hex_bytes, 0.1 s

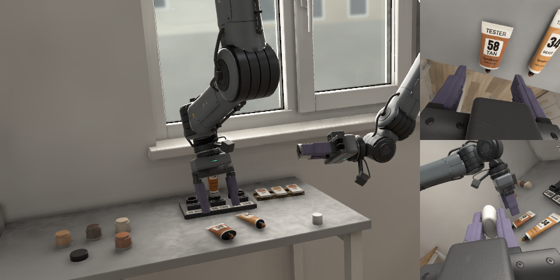R 217 266 1057, -97 -7 -21, -22 51 83, 22. L -5 372 1008, 14 94 -30, 91 -1 40, 72. Base. Camera 1211, -2 20 98, 100 8 0

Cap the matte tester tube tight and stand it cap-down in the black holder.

8207DF80283C86E7A2FFF7FB7F98318017C88013C5800800800
